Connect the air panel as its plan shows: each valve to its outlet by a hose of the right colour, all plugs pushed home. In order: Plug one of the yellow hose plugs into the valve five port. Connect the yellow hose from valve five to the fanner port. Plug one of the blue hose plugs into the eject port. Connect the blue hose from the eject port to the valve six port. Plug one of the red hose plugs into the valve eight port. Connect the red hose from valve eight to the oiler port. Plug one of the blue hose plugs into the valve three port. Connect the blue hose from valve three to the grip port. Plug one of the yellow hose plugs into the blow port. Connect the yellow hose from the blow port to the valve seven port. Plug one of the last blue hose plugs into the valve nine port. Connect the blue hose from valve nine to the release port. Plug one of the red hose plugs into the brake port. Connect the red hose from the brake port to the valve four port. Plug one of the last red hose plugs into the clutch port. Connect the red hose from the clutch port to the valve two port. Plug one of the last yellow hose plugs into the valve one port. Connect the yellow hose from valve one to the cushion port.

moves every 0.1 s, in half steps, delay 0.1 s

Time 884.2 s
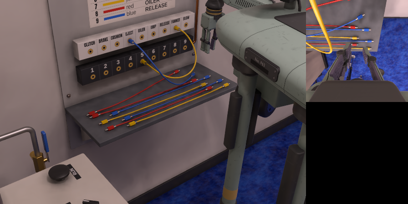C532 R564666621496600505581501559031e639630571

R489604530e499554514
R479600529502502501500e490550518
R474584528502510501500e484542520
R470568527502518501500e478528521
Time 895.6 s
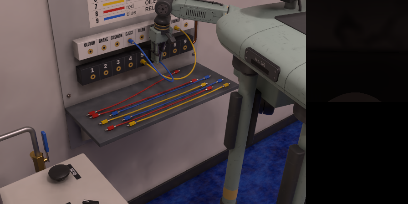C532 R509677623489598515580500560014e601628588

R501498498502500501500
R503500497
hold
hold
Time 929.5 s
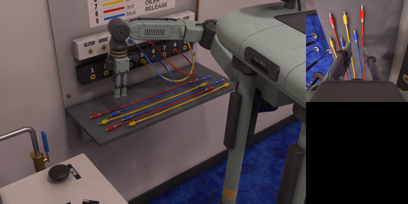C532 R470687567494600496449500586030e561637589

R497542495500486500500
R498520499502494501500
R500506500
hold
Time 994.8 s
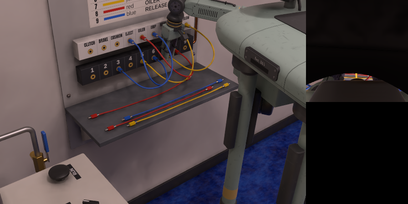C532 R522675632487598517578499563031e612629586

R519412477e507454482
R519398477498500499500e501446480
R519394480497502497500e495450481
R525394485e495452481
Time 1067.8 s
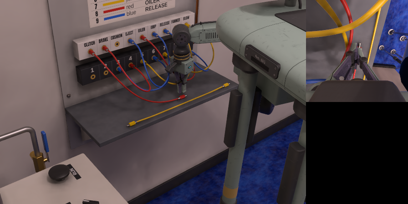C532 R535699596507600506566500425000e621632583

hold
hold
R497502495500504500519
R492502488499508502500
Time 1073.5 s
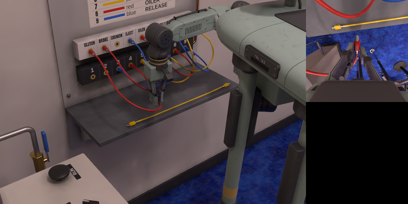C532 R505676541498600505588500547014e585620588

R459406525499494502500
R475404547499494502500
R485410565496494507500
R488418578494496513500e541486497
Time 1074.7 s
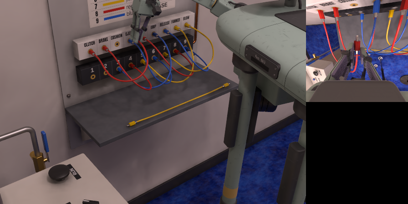C532 R488636585471595489580530552014e585622588

R446578518493498518500
R447596498492498519500
R450602485490498518500
R450602479493498515500
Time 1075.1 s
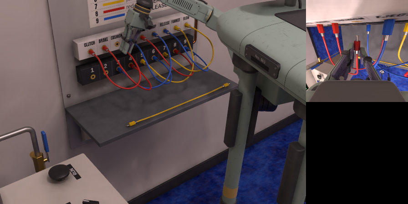C532 R478653589460590482574543551014e583636592

R449598477
R452592479
R462568487
R474546494
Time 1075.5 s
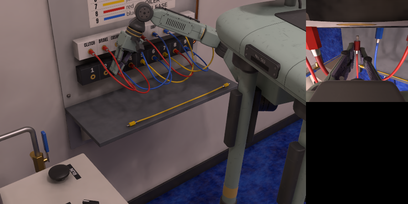C532 R468672585456588480572548551014e579650593

R487522497
R496508499
hold
hold
hold
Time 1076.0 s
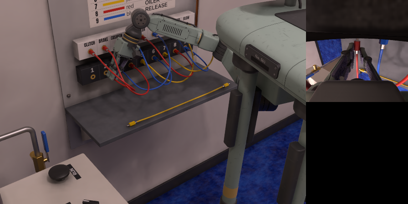C532 R465677585456588480572548551014e577654593

hold
R496498505500498500500
R492498509502496501500
R491498511
R494500508
R494500508
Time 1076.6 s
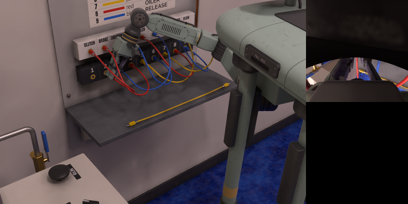C532 R464676586456587480571548552014e576654593

R494500508
R495500506503502503500
R498500506506504505500
R498498506509506508500
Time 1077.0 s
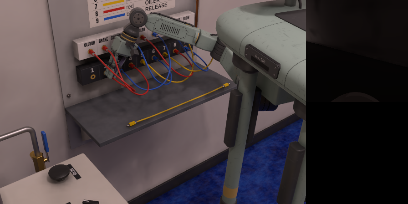C532 R463677587455587481571548552014e575654593

R496496507509506508500
R495496509509506508500
R494496513508506506500e510492500
R492496516
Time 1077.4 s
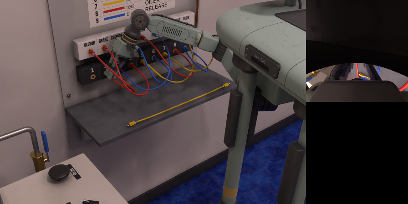C532 R462677587452587486571547553014e577654593

R492496516
R489496520
R488496521
hold
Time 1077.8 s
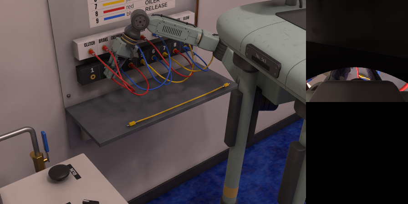C532 R462677588452587487571547553014e577653593

hold
hold
hold
R498500506502502504516
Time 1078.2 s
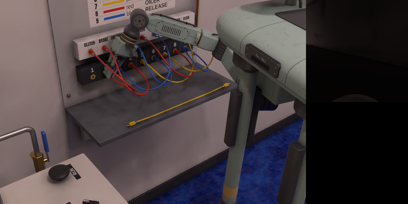C532 R461677589451586488571547553014e576653593

R500500500500500503500
R501500496500500500500
R503500497
R501500498
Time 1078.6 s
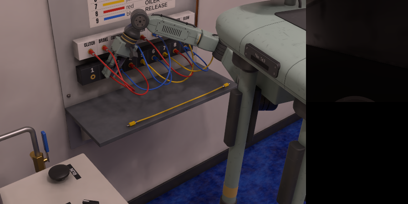C532 R461677589451586488570548552029e577653593

hold
hold
hold
R511486499
R524468496
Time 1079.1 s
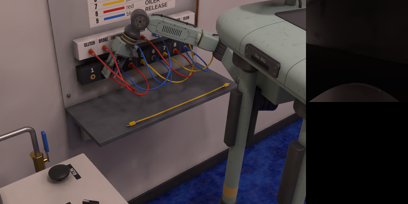C532 R461677589451586488571548552031e577653593

R540442499
R551422501500498497500e530458501
R553412507502494494500e524444499
R554404510504490493500e514438496
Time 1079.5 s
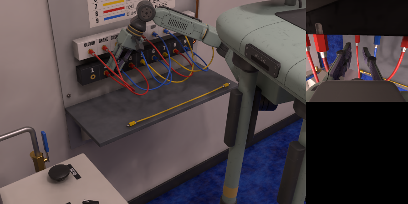C532 R469666589451586488571547553031e582649593

R555404509504488488500e506434492
R559404504506486487500e505436491
R560420487506486487500e508444491
R561442467506486487500e518456491
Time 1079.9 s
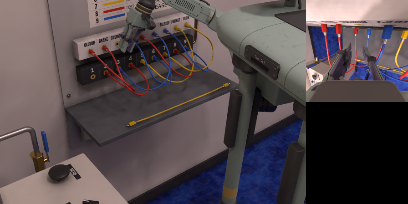C532 R480647590458590487569541560031e585636592

R560478443507486488500e526474493
R555508426507486488500e528494497
R548536416507484488500e526508500
R540554414506484487500e517510501
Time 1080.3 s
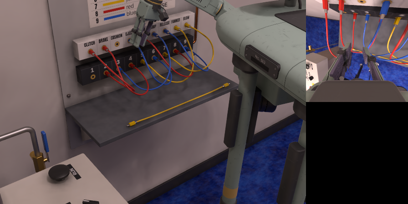C532 R493640580467594489566532568031e590630590

R533570419507484485500
R528578425509484486500
R522586432509484489500
R518590437509484489500
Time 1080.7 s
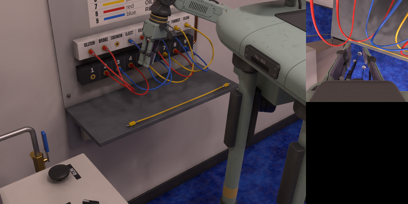C532 R500654563477597492560521577031e593633591

R514594442509484489500e486520504
R509596445509484489500e481518505
R501600452509484489500e468520505
R496600458510484490500e458524504
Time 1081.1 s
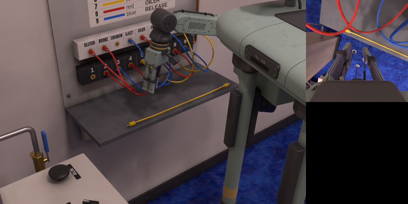C532 R503673551484599496552511584031e590638592

R487592469509482492500e458524504
R481582476508476494500
R476558488505470497500
R478534498504464498500
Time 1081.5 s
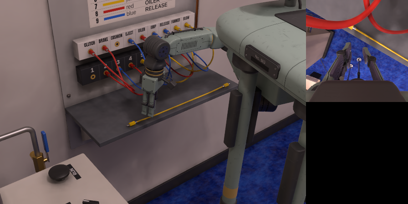C532 R500693544491600502541502591031e580643593

R481518505503462500500
R481510505502462501500
R482508506500462500500
R484506507500462500500e493506499
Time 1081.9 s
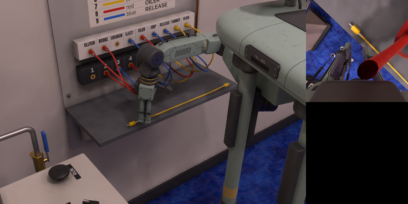C532 R496698544491600501515500599031e576647593

R485504506500462500500e493504499
R485502506500460500500e493504499
R486502507500462500500e493508499
R485502509499462502500e497510500
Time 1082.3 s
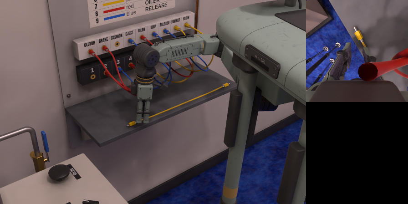C532 R493699545492600499487500599031e575648593

R485502509500462503500e496506499
R485502506502462501500
R486502507500464500500
R488500505500466500500
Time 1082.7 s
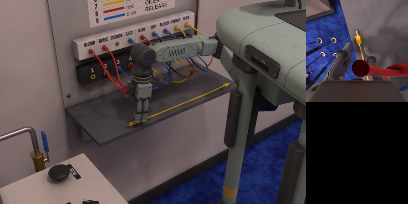C532 R490699547492600497460500592031e573650592

R488502505500474500500
R489500504500482500500
R493500502500490500500
hold
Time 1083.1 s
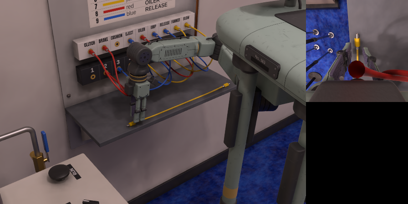C532 R487700548493600495443500582031e571651592

hold
hold
R500510500501500498489
R498520499
R498524499
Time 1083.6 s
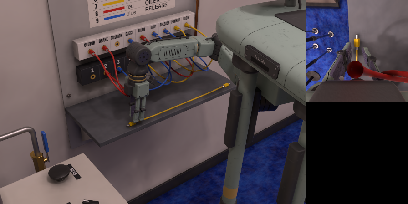C532 R487700548493600495442500581031e571651592

R497520500
R498518499
R498514499
R500510500
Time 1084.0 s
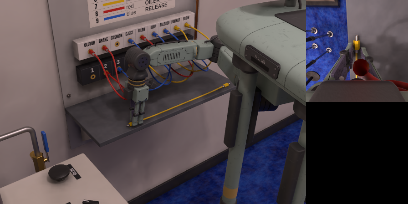C532 R486705548493600495442500581020e570654592

hold
R500502500
hold
R500502500502502501481
hold
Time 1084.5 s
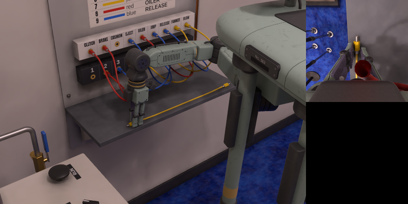C532 R486705548493600495442500581020e570654592

R500502500500500500500
hold
hold
hold
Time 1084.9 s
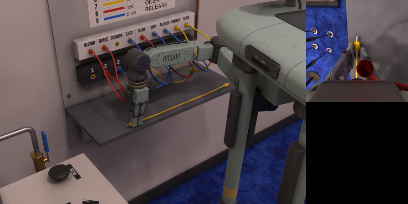C532 R486705548493600495442500581015e570654592

hold
hold
R502492501505500504500e504482501
R503482500509502508500e506476502
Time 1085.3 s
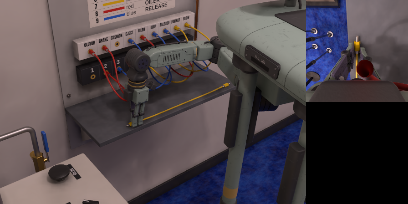C532 R486705548493600495442500581014e570654592

R505478497518502512500
R506478492524502517500
R509482486529502521500
R510484482529504521500
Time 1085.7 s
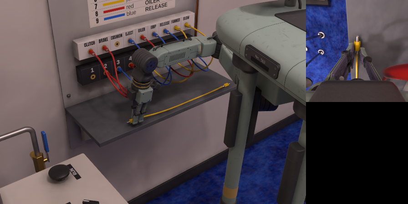C532 R488701547483598510444482581014e572649592

R506488474531504522500
R497490469531504522500
R482494465529504518500
R467496458524504515500e409466472
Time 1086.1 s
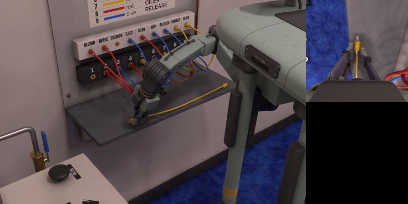C532 R488699541468590531451456576014e568643591

R444496449515506510500
R422494444506506505500
R404494447500506500500
R398494458500506500500
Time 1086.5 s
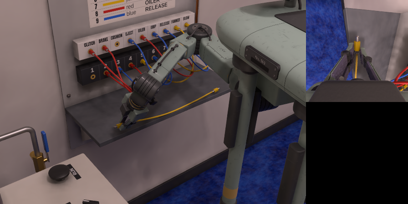C532 R475698531465584541457447573014e547639584

R398490479500508500500e424496451
R396486500500512500500e439492455
R398480527499520502500e452492461
R405478549497524500500
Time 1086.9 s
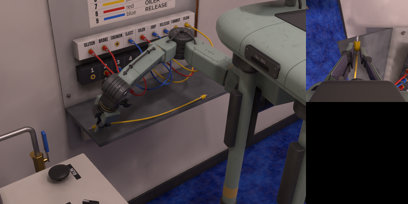C532 R453696527470585543463448577014e529639573

R416474568498528499500
R424472574498530499500
R440474567500530500500e473494473
R456476557500534500500e474492471
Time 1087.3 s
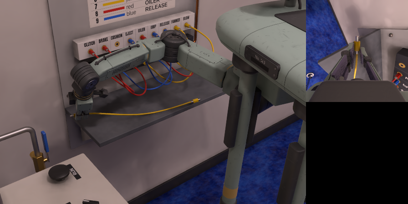C532 R436690540480586547479449584014e522638566

R476482542499536502500e477492474
R489486532499538502500e477494474
R497488526500538500500e483478473
R501488521500538500500e482478472
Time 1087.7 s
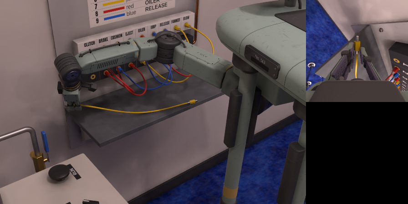C532 R431687548493587550501450587014e516637560

R503488518499540502500e483480473
R507494516499538502500e486480476
R509492515499538502500e488482477
R509492515499538502500e486492479
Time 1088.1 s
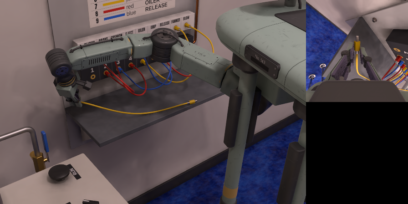C532 R432685552506587549525451583014e513632555

R510492516500538500500e488490477
R513492519500538500500e490490481
R519488518499538502500e495492491
R526488522499538502500e502494501
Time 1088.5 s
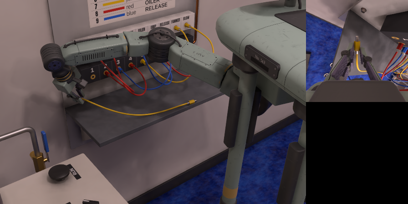C532 R435683556519587545548451573014e511630551

R543486533500536500500e520482519
R560482544500534500500e536470538
R565478556502530501500e546472548
R558476565500528500500e544478541
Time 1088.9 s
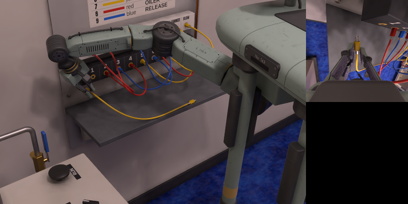C532 R445680563529587539565452559014e514626554

R534482559498520499500e524494525
R512488546500510500500e508498509
R499496523501504498500
hold
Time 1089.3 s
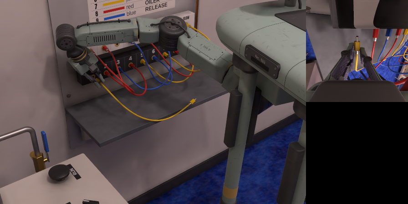C532 R451677574533588535572452551014e520624560

hold
hold
R495500506502496501500
R490500510500494503500
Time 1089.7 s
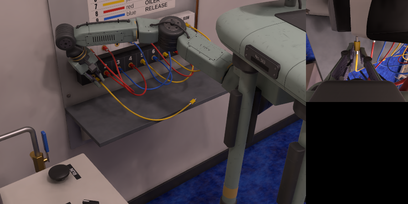C532 R451676574534587535572452550014e520624560

R491500511
R494502508
R494502508
R494500508
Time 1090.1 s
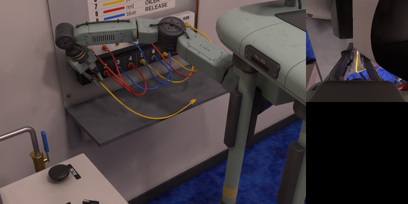C532 R449677577532588536571453552014e520624560

R495498506503498503500
R496500505506496505500
R495498503509494505500
R493496505511492506500
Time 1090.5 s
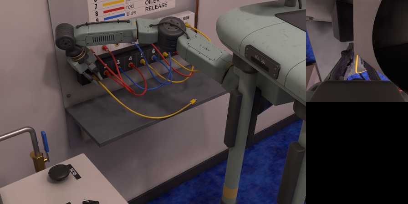C532 R448677578530587539571452552014e520625560

R492496506509494508500
R490496510506494508500
R488496511
R487496515
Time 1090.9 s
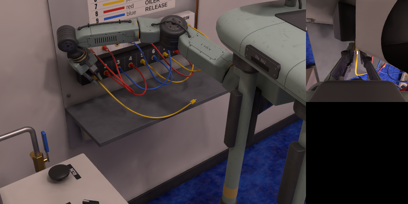C532 R448677578527586543570452552014e521624561

R486498517505498504500
R486498517
hold
hold
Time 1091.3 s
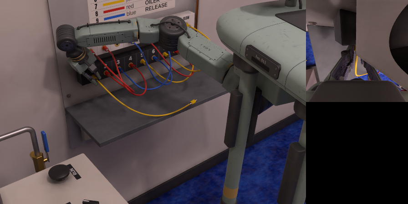C532 R447677579527586543570452552015e520624560

hold
R496500505503498503516
R500500500502498501500
R501500498
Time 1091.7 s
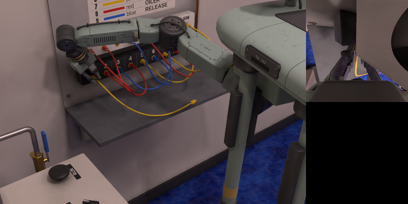C532 R447677579527586544570452552017e520624560

hold
hold
hold
hold
hold
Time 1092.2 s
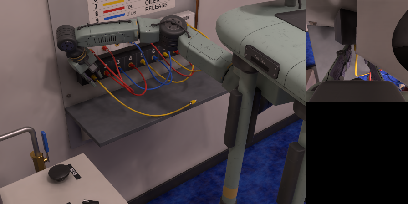C532 R447677579526586544570452552031e521624561

R497486487
R495470475
R490446461e489472473
R485428455499502502500e482468462
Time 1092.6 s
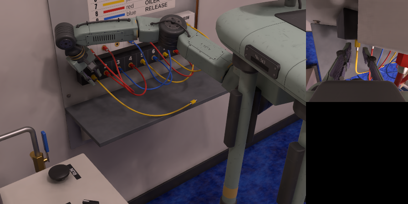C532 R446672576526586544570452552031e520623560

R478414451496510502500e470472445
R475410451495518503500e463470426
R478408451494522508500e469456418
R489412450493522512500e487446430
